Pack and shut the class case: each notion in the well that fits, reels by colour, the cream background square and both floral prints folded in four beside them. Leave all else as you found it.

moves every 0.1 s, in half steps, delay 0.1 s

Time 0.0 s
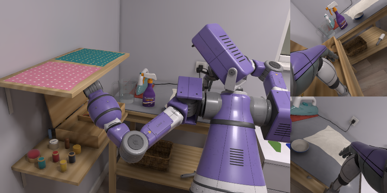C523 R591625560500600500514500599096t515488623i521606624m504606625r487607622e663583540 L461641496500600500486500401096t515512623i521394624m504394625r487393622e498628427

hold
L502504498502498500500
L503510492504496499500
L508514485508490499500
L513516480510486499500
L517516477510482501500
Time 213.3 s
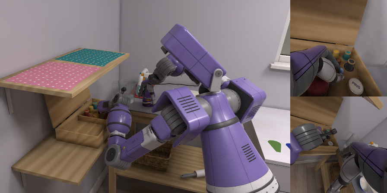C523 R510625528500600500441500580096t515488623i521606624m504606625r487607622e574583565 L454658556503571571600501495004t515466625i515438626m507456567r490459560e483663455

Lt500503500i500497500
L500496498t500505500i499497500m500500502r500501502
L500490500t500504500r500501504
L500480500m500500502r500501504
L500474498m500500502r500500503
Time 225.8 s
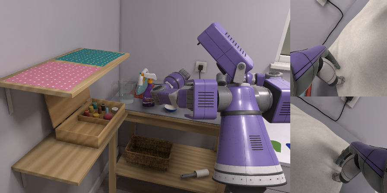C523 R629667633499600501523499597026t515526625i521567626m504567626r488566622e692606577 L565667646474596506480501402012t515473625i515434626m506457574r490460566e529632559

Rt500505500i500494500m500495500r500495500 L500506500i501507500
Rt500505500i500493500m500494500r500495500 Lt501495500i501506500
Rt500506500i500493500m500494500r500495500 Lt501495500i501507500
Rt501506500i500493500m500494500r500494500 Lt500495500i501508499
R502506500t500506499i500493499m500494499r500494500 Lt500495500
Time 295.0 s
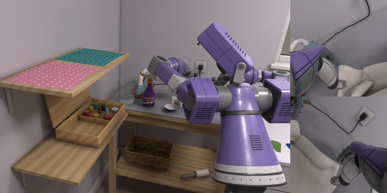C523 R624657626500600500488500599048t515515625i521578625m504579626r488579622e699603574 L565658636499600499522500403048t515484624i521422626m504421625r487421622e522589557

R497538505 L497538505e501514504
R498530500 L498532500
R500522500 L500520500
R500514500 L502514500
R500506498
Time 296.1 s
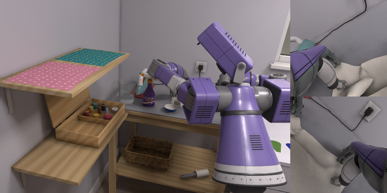C523 R623666627500600500488500599048t515515625i521578625m504579626r488579622e697608575 L564666637499600500520500402048t515484624i521422626m504421625r487421622e522594558

R500506500 L500506500
R500504500 L500504500
R500504500 L500504500
R500506500m500500499 L500506500
hold
R500504500
hold
Lm501500500
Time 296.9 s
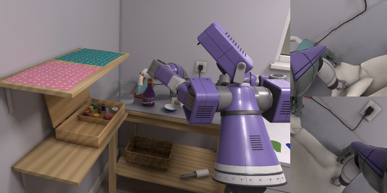C523 R623667627500600500488500599048t515515625i521578625m504578625r488579622e697609575 L564667637500600501520501402048t515485624i521422626m504422625r487421622e522594558

hold
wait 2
Rt500505500i500495500m500496501r500495500 Lt500495500i500505500m500505500r500506500
hold
Rt500505500i500495500m500496500r500495500 L500504500i500505500m499505500
Rt500505500i500495500m500495500r500495500 Lt500496500i500506500m499505500r500506500
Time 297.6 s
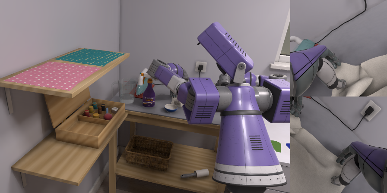C523 R623667627500600500488500599042t515518625i521574625m504575626r488575622e697609575 L564667637500600500520501402041t515482624i521426626m505426625r487426622e522594558

Rt500505500i500495500m500495500r500495500 Lt500496500i500506500m500505500r500506500
Ri500495500m500495500r500495500 Lt500496500i500506500m500505500r500506500
Rt500505500i500495500m500495500r500495500 Lt500495500i500506500m500505500r500506500
Rt500505500i500495500m500495500r500495500 Lt500495500i500506500m500505500r500506500
Rt500506500i500495500m500495500r500495500 Lt500495500i500506500m500505500r500506500
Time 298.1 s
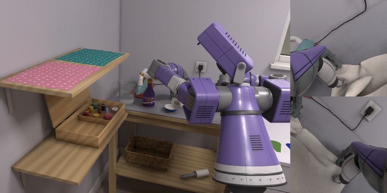C523 R623667627500600500488500599030t514522625i521566625m504568625r488567622e697609575 L564667637500600500520501402029t515478625i521434626m504433625r487435622e522594558

Rt501506500i500495500m500495500r500495500 Lt500494500i500506500m500505500r500506500
Rt501506500i500495500m500495500r500495500 Lt500494500i500506500m500505500r500506500
Rt501506500i500495500m500495500r500495500 Lt500493500i500506500m500505500r500506500
Rt500506500i500495500m500495500r500495500 Lt500493500i500506500m500505500r500506499
Rt500506500i500494500m500495500r500495500 Lt500493500i500506500m500505500r500506499
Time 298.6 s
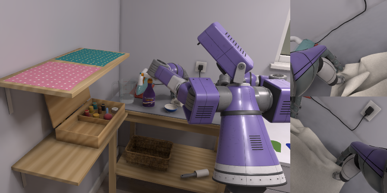C523 R623667627500600500488500599015t515530625i521559626m504560626r488560622e697609575 L564667637500600500520500402015t515471625i521443626m504441625r487444622e522594558

Rt500506500i500494500m500495500r500495500 Lt500492499i500507499m500505500r500506500
Rt500507500i500494500m500495500r500495500 Lt500492499i500507499m500505500r500505500
Rt500507499i500494499m500495499r500495500 Lt500492499i500506499m500505500r500505500
Rt500507499i500493498m500494499r500495500 Lt500493500m500505500
Rt500508499r500495500 Lt500493500m500506500
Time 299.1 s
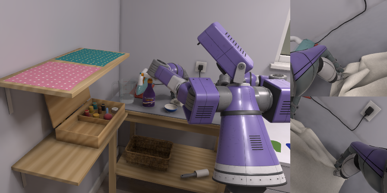C523 R623667627500600500488500599001t515537625i521552626m504553625r488552622e697609575 L564667637500600500520500402000t515464625i521451625m504448626r487452622e522594558

Rt500503499i500496499m500495500r500496500 Lt501495499i500503499m500501500
Rt501505498i499498499m500499499 L498506500498500500500t502480492i498511495m501505497
Rt502520493i498489496m500494497 Lt504467484i497518491m501509494
Rt504534486i498482492m500491495 Lt506459479i497523488m501512494
Rt506541479i498478489m501488494 L500506500
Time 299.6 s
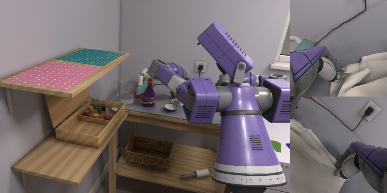C523 R623667627500600500488500599000t514537625i521550626m504551626r488547622e697609575 L564667637500600500520500402000t514462625i521452625m504452625r487454622e522594558

Li497522488
Rt506540479 Lm501510494
hold
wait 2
R500496500
R500490498
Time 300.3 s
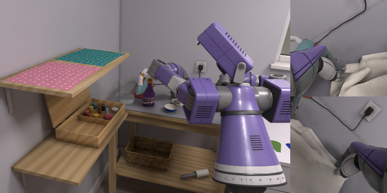C523 R623667627500600500488500599000t514539625i521551626m509552626r488547622e697609575 L564667637500600500520500402000t514461625i521450625m504452625r487454622e522594559

R497482496
R497474494
R495466491
R490462485
R487464482
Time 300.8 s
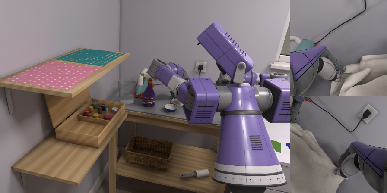C523 R623661625500600500488500599000t514539625i521551626m509552626r488547622e697606575 L564667637500600500520500402000t514461625i521450625m504452625r487454622e522594558

R485468478
R482472474
R479476471
R477480467
R477484469
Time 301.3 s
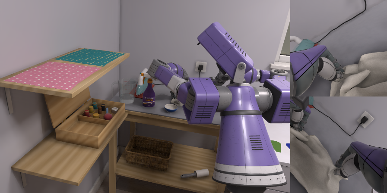C523 R618653619500600500488500599000t514539625i521551626m509552626r488547622e695602576 L564667637500600500520500402000t514461625i521450625m504452625r487454622e522594559

R487492482
R495498493
hold
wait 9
Rt504530486i499485493m496492495r499506501
Rt501501498i500510501m496510500r498521503
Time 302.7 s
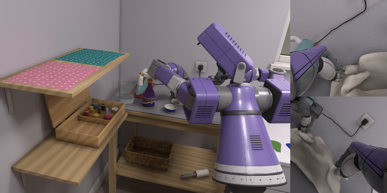C523 R615651614500600500488500599000t514539625i521551626m509552626r488547622e693601576 L564667637500600500520500402000t514461625i521450625m504452625r487454622e522594559

Rt501473500i502533500m498532500r498539501
Rt503465500i502534501m499535500r500531500
Rt501465500i502524499m499526499r502517498
Rt500484499i501513498m499512498r502509498
Rr501506498
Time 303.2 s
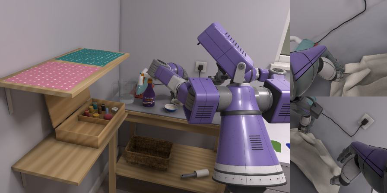C523 R615651614500600500488500599061t515509625i520584627m505586626r487584623e693601576 L564667637500600500520500402000t514461625i521450625m504452625r487454622e522594559

Ri501504500
Ri500501500
hold
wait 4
R502496500 L500498500502500500500
R506490499 L502488500
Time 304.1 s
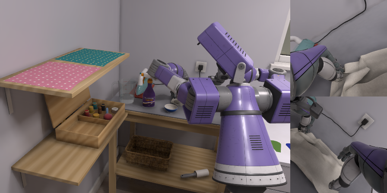C523 R615651614500600500488500599071t515504624i521590625m504590625r488590621e694601576 L564667637500600500520500402000t514461625i521450625m504452625r487454622e522594559

R512484498 L506470501504500501500
R518478497 L508452503506500501500
R523472495 L510440501508500501500
R525468494 L514434498510502501500e499466490
R529468494500500502500 L516432500510502501500e501464490
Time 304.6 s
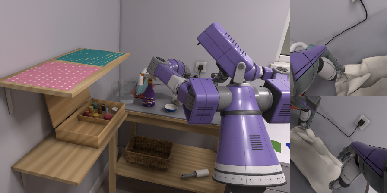C523 R620645613500600500488500599071t515504624i521590625m504590625r488590621e697599574 L566656637499600505519506402000t514461625i521450625m504452625r487454622e522590557

R536470495499500504500 L518430501510502502500e503468492
R538476494499502508500 L520428501512502502500e503470492
R538480496498502514500 L522430499512504502500e505468491
R534482499499504518500 L522432501512506500500e505470491
R531486502497504519500 L522432501512506502500e504470489
